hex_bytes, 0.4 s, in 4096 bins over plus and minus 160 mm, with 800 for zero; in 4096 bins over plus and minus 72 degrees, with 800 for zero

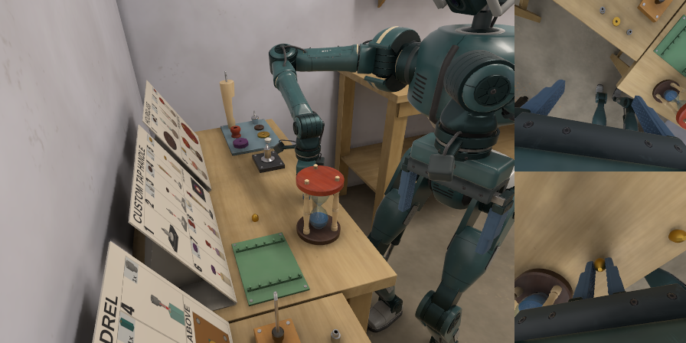R 104 573 811, 0 100 0, 25 0 97, 18. L 248 343 392, 0 100 0, -57 0 82, 110. Base. Camera 1423, -4 52 85, 100 7 0

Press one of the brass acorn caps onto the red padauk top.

8F47574CE8048028ADFEF800800800800800800000800800800
